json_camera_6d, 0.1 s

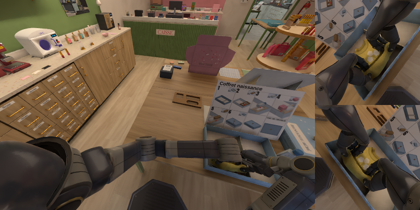R 402 300 507, -9 83 56, -12 -56 82, 7, tips 15 39 123, 21 61 125, 4 60 124, -13 57 122, -28 59 109. L 300 279 527, -4 84 54, -60 41 -69, 7, tips 16 -40 122, 21 -62 125, 4 -62 125, -13 -59 122, -28 -61 109. Base. Head 14 48. Camera 620, 0 -67 -74
{"right": {"position": [0.402, 0.300, 0.507], "rotation": [-0.989, -0.009, -0.146, -0.116, -0.563, 0.819], "gripper": 0.007, "thumb": [0.015, 0.039, 0.123], "index": [0.021, 0.061, 0.125], "middle": [0.004, 0.060, 0.124], "ring": [-0.013, 0.057, 0.122], "little": [-0.028, 0.059, 0.109]}, "left": {"position": [0.300, 0.279, 0.527], "rotation": [0.801, 0.351, -0.486, -0.597, 0.412, -0.688], "gripper": 0.007, "thumb": [0.016, -0.040, 0.122], "index": [0.021, -0.062, 0.125], "middle": [0.004, -0.062, 0.125], "ring": [-0.013, -0.059, 0.122], "little": [-0.028, -0.061, 0.109]}, "base": [0.000, 0.000, 0.000], "head": [0.251, 0.830]}

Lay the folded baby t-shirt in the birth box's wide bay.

{"right": {"position": [0.401, 0.300, 0.506], "rotation": [-0.989, -0.009, -0.146, -0.116, -0.563, 0.819], "gripper": 0.009, "thumb": [0.015, 0.037, 0.124], "index": [0.021, 0.061, 0.125], "middle": [0.004, 0.061, 0.126], "ring": [-0.013, 0.057, 0.122], "little": [-0.027, 0.059, 0.109]}, "left": {"position": [0.299, 0.279, 0.528], "rotation": [0.801, 0.350, -0.486, -0.597, 0.412, -0.688], "gripper": 0.006, "thumb": [0.016, -0.039, 0.123], "index": [0.021, -0.061, 0.124], "middle": [0.004, -0.061, 0.124], "ring": [-0.013, -0.058, 0.122], "little": [-0.028, -0.060, 0.109]}, "base": [0.000, 0.000, 0.000], "head": [0.251, 0.830]}
